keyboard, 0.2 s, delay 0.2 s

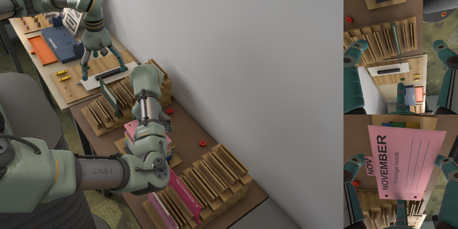R -44 761 631, 0 100 0, -99 0 -13, 134, tips 0 -78 145, 64 38 145, -63 36 147. L -213 616 795, 0 100 0, -57 0 -82, 136, tips 0 75 147, 66 -38 147, -66 -38 147. Base. Camera 870, 4 73 68, 100 -5 0

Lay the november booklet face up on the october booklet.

R> a1 f2 x14 L> z3 thumb 0 -1 1
